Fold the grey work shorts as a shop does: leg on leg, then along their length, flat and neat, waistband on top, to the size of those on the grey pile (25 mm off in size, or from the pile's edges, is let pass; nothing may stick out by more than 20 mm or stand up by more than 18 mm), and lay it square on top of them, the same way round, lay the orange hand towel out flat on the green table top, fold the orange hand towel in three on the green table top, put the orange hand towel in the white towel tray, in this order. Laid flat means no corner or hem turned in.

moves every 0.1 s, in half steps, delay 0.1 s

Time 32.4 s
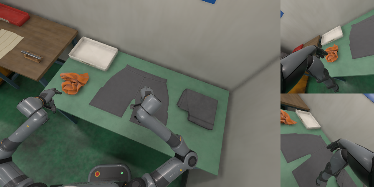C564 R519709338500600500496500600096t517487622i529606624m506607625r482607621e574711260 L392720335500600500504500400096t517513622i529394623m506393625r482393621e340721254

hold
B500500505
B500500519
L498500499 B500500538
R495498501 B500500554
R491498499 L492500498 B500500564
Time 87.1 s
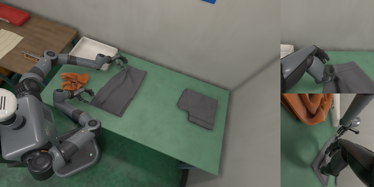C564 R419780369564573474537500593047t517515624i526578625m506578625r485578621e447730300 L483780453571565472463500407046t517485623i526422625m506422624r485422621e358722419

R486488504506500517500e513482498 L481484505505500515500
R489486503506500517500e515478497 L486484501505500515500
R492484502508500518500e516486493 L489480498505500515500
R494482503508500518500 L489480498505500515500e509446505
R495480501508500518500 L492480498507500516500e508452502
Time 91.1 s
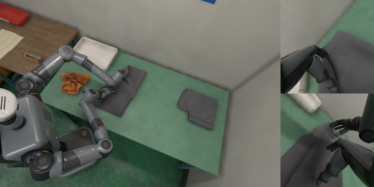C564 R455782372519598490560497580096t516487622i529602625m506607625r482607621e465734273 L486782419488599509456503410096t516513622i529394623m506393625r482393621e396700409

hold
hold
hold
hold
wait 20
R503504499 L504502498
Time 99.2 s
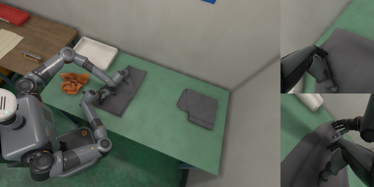C564 R452788374518598489560497580096t517487622i529602625m506607625r482607621e463736275 L485788421489599508455502411096t516513622i529394623m506393625r482393621e396703409

R482500508 L484500512
R482500508 L484500512
R479500508 L482500511
R481500510 L482500511
R482500508 L482500511
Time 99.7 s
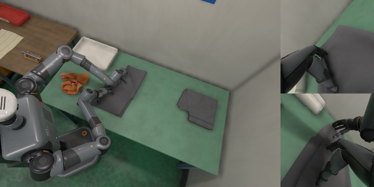C564 R447788377518598489560497580096t517487622i529602625m506607625r482607621e461737278 L480788424489599508455502411096t516513622i529394623m506393625r482393621e392703412

R482500508 L484500512
R484500507 L485500510
R484500507i501505498 L486500508502500501500
R488500505i501506498 L489500507
Ri501507498 Le500490500
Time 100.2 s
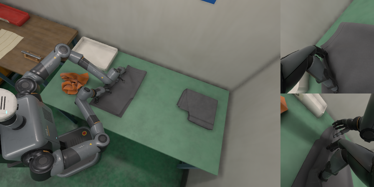C564 R444788378518598489561497580096t517487622i529605624m506607625r482607621e459738281 L476788426488599509456503410096t516513622i529394623m506393625r482393621e388702413

hold
Ri500501500
hold
Ri500499500
R500498500501498498500
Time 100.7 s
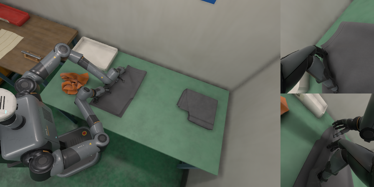C564 R444788378518598489560497580096t517487622i529607623m506607625r482607621e459737281 L477788426488599509456502410096t516513622i529394623m506393625r482393621e389701413

R497496501504498498500 L497498501
R496496500508498498500 L495498501
R493494500509498496500 L493500505
R493494500509498496500 L492500507
R490494501511498497500 L492500507
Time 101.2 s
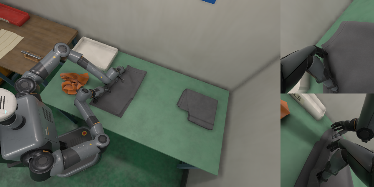C564 R442787379521598496559490580096t517487622i529606623m506607625r482607621e459738280 L475788427488599509455503410096t516513622i529394623m506393625r482393621e388700414

R490494501511498497500 L490500506
R489496503512496495500 L487500506498500499500
R488496505512496495500 L486500508
R484496504509498496500 L485498510
R483496506506498497500e499500509 L484500512
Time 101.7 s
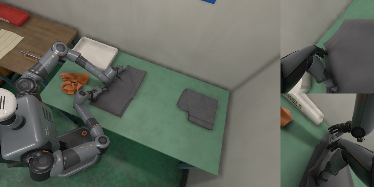C564 R439786380525596507556479580096t517487622i529606623m506607625r482607621e459739278 L472787429489599508455502410096t516513622i529394623m506393625r482393621e384700415

R480498507e497498512 L482500511
R479498508503500499500 L481500512
R479498508503500499500 L481498512
R477498507503500499500 L479500513
R474498508503500499500 L480500514
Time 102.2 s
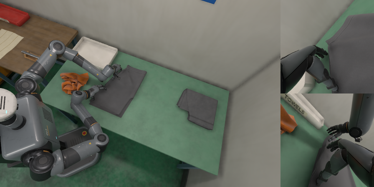C564 R434785383526596510555477580096t517487622i529606623m506607625r482607621e457740282 L467788433489599508456502410096t516513622i529394623m506393625r482393621e379699417

R477500507503500499500 L480500514
R477500507503498499500 L481500512
R479498508503498499500 L484500512
R479498508503500499500 L484500512
R480500507503500499500 L485500510
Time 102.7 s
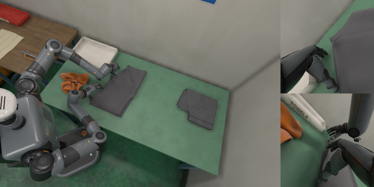C564 R428785385527596512554474580096t517487622i529606623m506607625r482607621e454741285 L462788436489599508456502410096t516513622i529394623m506393625r482393621e375699418

R481500505 L485500510
R483500506501500498500 L486500508
hold
hold
hold
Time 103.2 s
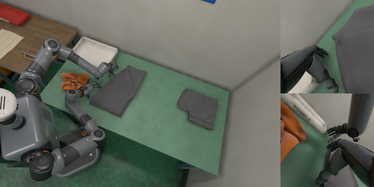C564 R424785386528595513554473580096t517487622i529606623m506607625r482607621e452742287 L460788438489599508456502410096t516513622i529394623m506393625r482393621e372698419

hold
L500498500
hold
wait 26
R503496499
R507492500
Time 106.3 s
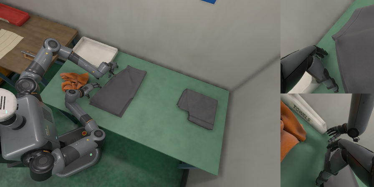C564 R425784386528595513554473580096t517487622i529606623m506607625r482607621e452742287 L460788438489599508456502410096t516513622i529394623m506393625r482393621e372698419

R510488499
R510488499
R511490497
R514490496e513490494
R515492497502500501500 Le505496499
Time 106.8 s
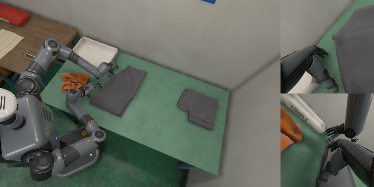C564 R428782386528595513554473580096t517487622i529606623m506607625r482607621e454740286 L460788438489599508456502410096t516513622i529394623m506393625r482393621e372698419

R518494497
R519496495
R522498494
R523500493
R524502491
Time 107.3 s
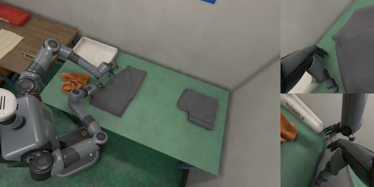C564 R434781384527595514554473579096t517487622i529606623m506607625r482607621e457739282 L460788438489599508456502410096t516513622i529394623m506393625r482393621e373697419

R521502492
R517504494
R514506496
R511508497
R506512497
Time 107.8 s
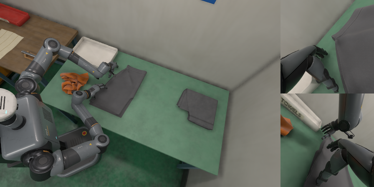C564 R438783383527595514554473579096t517487622i529606623m506607625r482607621e459739279 L460788438489599508456502410096t516513622i529394623m506393625r482393621e373697419

R504514498
R504514498
R504512498
hold
hold
